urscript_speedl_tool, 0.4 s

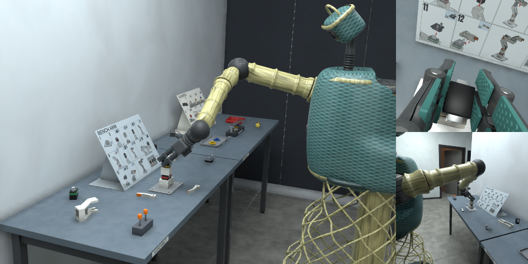R -131 626 1910, -68 69 26, 36 0 93, 29. Base. Camera 764, 1 25 97, 100 -3 0

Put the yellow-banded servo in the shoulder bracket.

speedl(in_tool([-0.004, -0.002, 0.006, 0.00, 0.01, 0.00]), a=5)
rq_move(156)
set_base([0.000, 0.000, 0.000])
